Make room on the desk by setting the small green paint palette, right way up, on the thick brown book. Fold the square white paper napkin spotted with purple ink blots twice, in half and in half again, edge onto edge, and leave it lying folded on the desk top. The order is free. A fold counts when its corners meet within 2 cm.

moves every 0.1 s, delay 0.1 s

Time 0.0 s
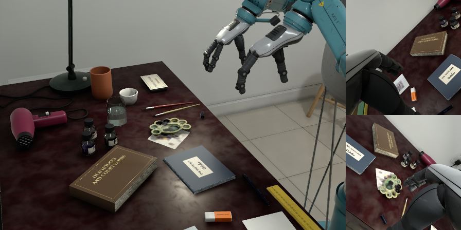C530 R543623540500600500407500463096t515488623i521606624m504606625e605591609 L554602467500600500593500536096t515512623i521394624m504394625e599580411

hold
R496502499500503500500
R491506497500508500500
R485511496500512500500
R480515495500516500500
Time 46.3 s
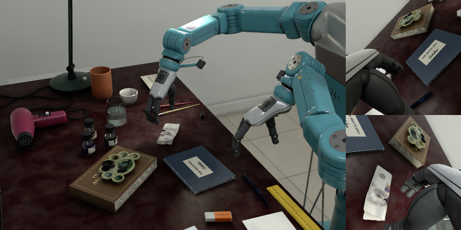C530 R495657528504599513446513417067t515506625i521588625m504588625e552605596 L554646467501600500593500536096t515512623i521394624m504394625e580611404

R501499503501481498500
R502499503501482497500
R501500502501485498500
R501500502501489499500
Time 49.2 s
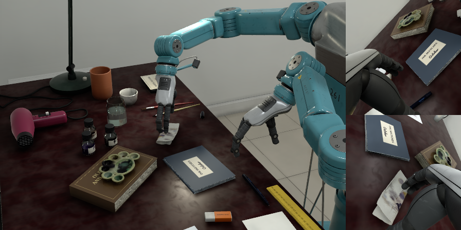C530 R498662525502599511477511403084t515497625i521596625m503597626e550607593 L554646467501600500593500536096t515512623i521394624m504394625e580611404

R497503488494500502500
Rm501500499
hold
hold
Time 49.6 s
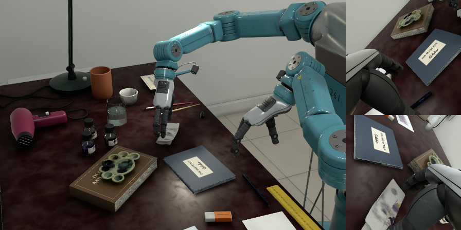C530 R496663519500600501477501403084t515497625i521596625m504597625e549609592 L554646467501600500593500536096t515512623i521394624m504394625e580611404

hold
R501505500
R501509500
R500511499499500500500
R500510499
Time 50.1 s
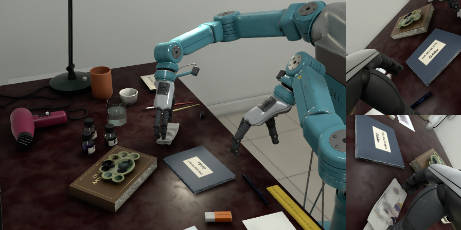C530 R497665519500600501477501403084t515497625i521596625m504597625e550610592 L554646467501600500593500536096t515512623i521394624m504394625e580611404

R500509500
R500508500
R500505500
hold
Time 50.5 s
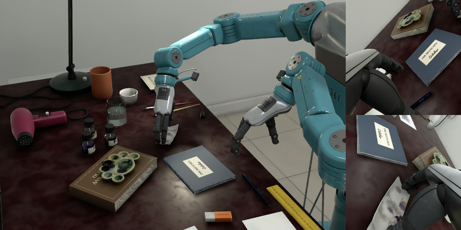C530 R497669518500600500477500403084t515497625i521596625m504597625e550612592 L554646467501600500593500536096t515512623i521394624m504394625e580611404

hold
Rt500504500i500495500m500494501
R500501500
Rt500504500i500495500
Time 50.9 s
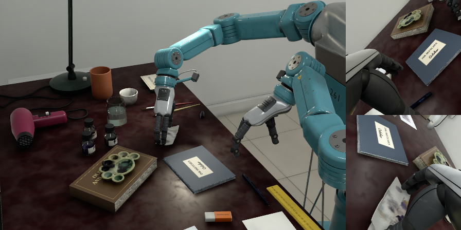C530 R497669518500600500477500403079t515499625i521593625m504594625e550612592 L554646467501600500593500536096t515512623i521394624m504394625e580611404

Rt500504500i500497500m500496500
Rt500502500m500499500
Rt500506500i500495500m500497499
Rt500510500i500492500m500496499
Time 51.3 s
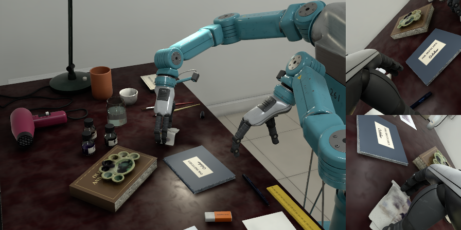C530 R497669518500600500477500403071t515504625i521589625m504591625e550612592 L554646467501600500593500536096t515512623i521394624m504394625e580611404

Rt500510500m500495500
Ri500495500m500495500
Ri500496500m500495501
hold
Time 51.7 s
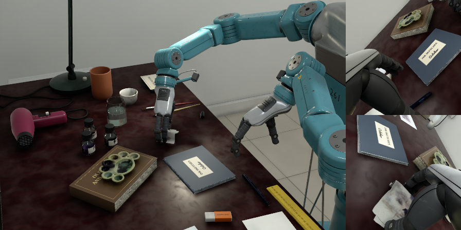C530 R497669518500600500477500403056t515512625i521582625m505585625e550612592 L554646467501600500593500536096t515512623i521394624m504394625e580611404

Rm500497500
Ri500498500m500497500
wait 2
R500500500t500502500i500498500m500498500
R500499500t500506500i500496500m500497500
R500498500t501510498i500493499m500495499
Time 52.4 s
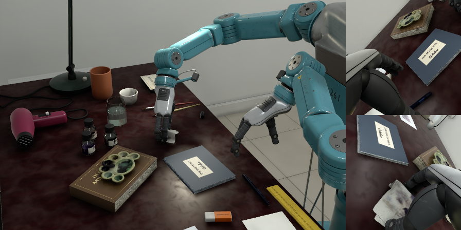C530 R497669518500600500477500403049t515514625i521578625m505580625e550612592 L554646467501600500593500536096t515512623i521394624m504394625e580611404

R500498500t501510498i500493499m500495499
R500498500t500508498i500493499m500495499
Rt500505500m500496500
Rt500501500
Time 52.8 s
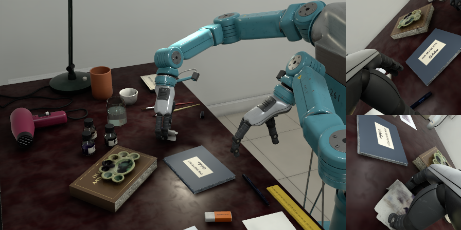C530 R497668518500600500477500403031t516526623i521569624m505574624e550611592 L554646467501600500593500536096t515512623i521394624m504394625e580611404

Rt500499501i500500501m500498501
Rt500498501
Rt500498501
Rm499498500
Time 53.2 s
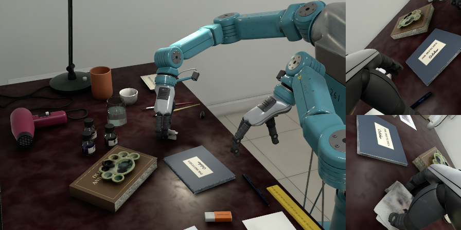C530 R497668518500600500477500403031t515524624i521569625m504571625e550611592 L554646467501600500593500536096t515512623i521394624m504394625e580611404

hold
hold
R500501501497500500500
R500502502495499501500
R501502503495500501500
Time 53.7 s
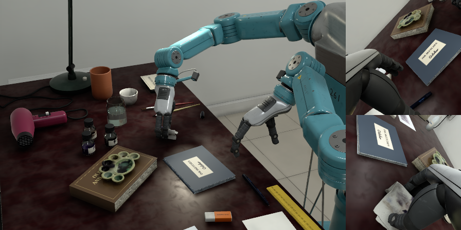C530 R497668519499600497477497403030t515524624i521569625m504570625e551612593 L554646467501600500593500536096t515512623i521394624m504394625e580611404

R501502502496500501500t500499500
hold
hold
hold
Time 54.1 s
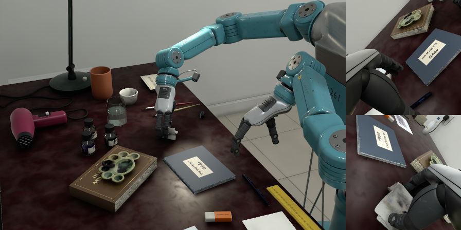C530 R497668519498600493477493403030t515524624i521569625m504570625e552612594 L554646467501600500593500536096t515512623i521394624m504394625e580611404

Rt500503500i500497500m500499500
Rt500506499i500495499m500497500
R500501500t500506499
Rt500505499i500496499m500497499
R500499500t500504500
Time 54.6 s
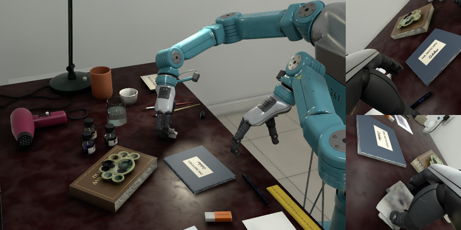C530 R497668519499600493477493403020t515530623i521564624m504567625e552612594 L554646467501600500593499536096t515512623i521394624m504394625e580611404

R500498500
R500498500t500502500i500498500m500499500
R500498500t500502499m500498500
Ri500498500
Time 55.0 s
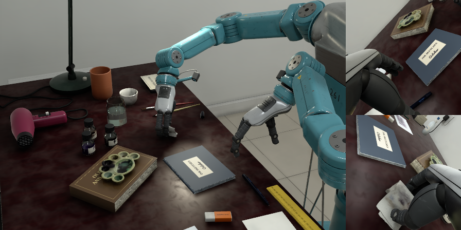C530 R497668519499600493477493403015t516533623i521561624m504565624e552611594 L554646467501600500593500536096t515512623i521394624m504394625e580611404

Rt500502500m500498500
hold
Ri500499500
Rt500502500i500498500m500498500
Rt500501500
Rt500493501i500507501m500506501
R500499500t499478502i501521502m500517502
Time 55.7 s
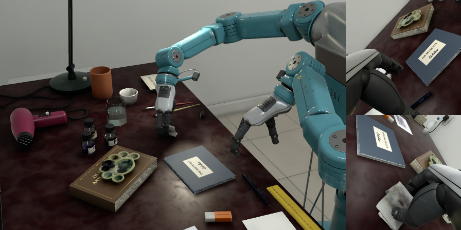C530 R497668519499600493477493403010t516536623i521559624m504562624e552611594 L554646467501600500593500536096t515512623i521394624m504394625e580611404

R500498500501500500500t499470502i500526502m500522502
R500498500t500476500i500523500m500517500
R500498500502500499500m500513499
R500498501
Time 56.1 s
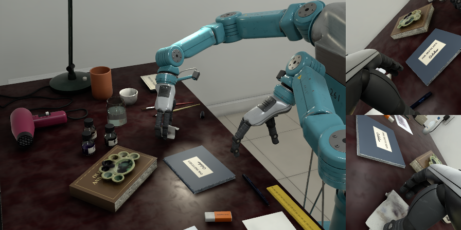C530 R497667519499600495477494403064t515507625i521587626m504585626e552611594 L554646467501600500593500536096t515512623i521394624m504394625e580611404

R500497501502500500500t500498500
R500497501502500500500
R500497500502500499500
R500498500502500499500
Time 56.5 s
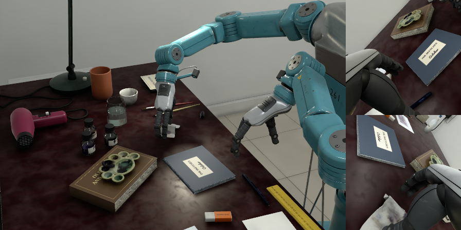C530 R497666520500600498477498403072t515503624i521590626m504590625e551610594 L554646467501600500593500536096t515512623i521394624m504394625e580611404

hold
R501499501501500500500
R500499500501500500500
R500499500
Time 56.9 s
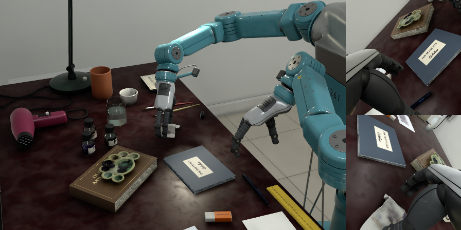C530 R497665520500600500477500403072t515503624i521590626m504590625e551610593 L554646467501600500593500536096t515512623i521394624m504394625e580611404

R500499500
hold
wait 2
R499500506501501500500t500501500
R498500512501502500500t500508500i500496500m500497500
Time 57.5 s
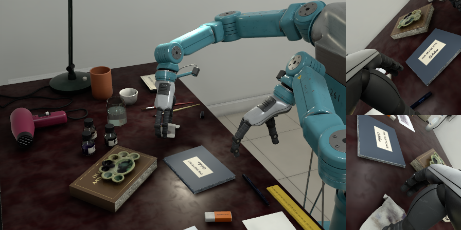C530 R497665520500600500477500403072t515503624i521590626m504590625e551610593 L554646467501600500593500536096t515512623i521394624m504394625e580611404

R498501515500502500500t500503500i500498500m500498500
R498503513t500506500i500497500m500498500
R499505509500501500500t500498500i500499500
R499508505
